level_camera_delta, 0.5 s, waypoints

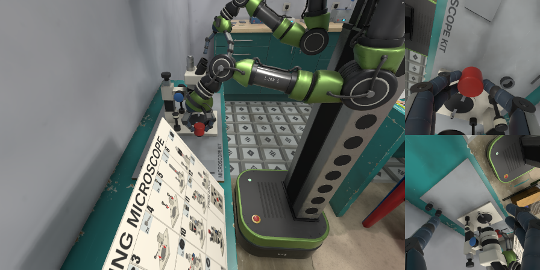R 64 256 956, -18 94 -29, 84 -1 -54, 110, tips 0 -64 145, 12 63 146, -12 63 146. L -22 410 569, -5 99 16, -96 0 -28, 31, tips 0 23 145, 12 -25 147, -12 -24 147. Base. Camera 1279, -1 62 79, 100 2 0

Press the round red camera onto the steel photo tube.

R500500500500500500501t500500500i500500500m500500500 L474363529500516500485t500475490i500523492m500521493 B500500500
